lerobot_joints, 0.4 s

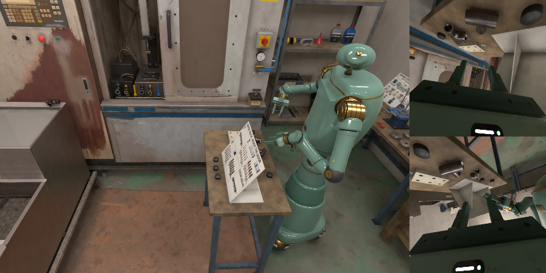R joints -17 51 -3 125 110 -66 138, 309 -199 1058, 23 81 -54, -96 28 0, 39. L joints 1 31 -52 126 1 -60 -123, 353 56 1003, 74 -40 -54, 48 88 0, 49. Torso joints 495. Base. Camera 548 1391 1991, 13 -78 -61, -98 -19 3
{"right_j1.pos": -16.8, "right_j2.pos": 50.9, "right_j3.pos": -3.2, "right_j4.pos": 124.5, "right_j5.pos": 110.4, "right_j6.pos": -65.5, "right_j7.pos": 137.8, "right_grip.pos": 35, "left_j1.pos": 1.4, "left_j2.pos": 31.4, "left_j3.pos": -52.4, "left_j4.pos": 125.8, "left_j5.pos": 1.1, "left_j6.pos": -60.4, "left_j7.pos": -122.9, "left_grip.pos": 45, "t1.pos": 494.8, "forward.pos": 0.0, "left.pos": 0.0, "turn_left.pos": 0.0}

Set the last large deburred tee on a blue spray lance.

{"right_j1.pos": -18.7, "right_j2.pos": 52.0, "right_j3.pos": 0.3, "right_j4.pos": 123.2, "right_j5.pos": 114.6, "right_j6.pos": -67.0, "right_j7.pos": 135.3, "right_grip.pos": 35, "left_j1.pos": -0.9, "left_j2.pos": 14.7, "left_j3.pos": -54.4, "left_j4.pos": 115.5, "left_j5.pos": -10.9, "left_j6.pos": -65.1, "left_j7.pos": -120.1, "left_grip.pos": 45, "t1.pos": 494.5, "forward.pos": 0.1, "left.pos": -0.1, "turn_left.pos": 0.0}
